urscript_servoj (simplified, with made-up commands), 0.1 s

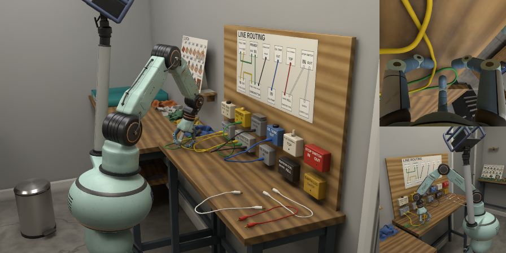R joints -37 37 99 9 52 -145, 322 323 10, -30 3 -95, -95 7 30, 37, tips 0 -27 132, 23 14 132, -22 13 132. Torso joints 280. Base. Camera -290 -1508 714, 33 90 -29, 94 -35 -2
servoj([-0.6460, 0.6387, 1.7217, 0.1614, 0.9102, -2.5276])
rq_move(189)
set_thumb([0.000, -0.027, 0.132])
set_index([0.023, 0.014, 0.132])
set_middle([-0.022, 0.013, 0.132])
set_torso([0.280])
set_base([0.000, 0.000, 0.0000])

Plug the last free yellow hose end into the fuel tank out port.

servoj([-0.6525, 0.6179, 1.7700, 0.1895, 0.8794, -2.4926])
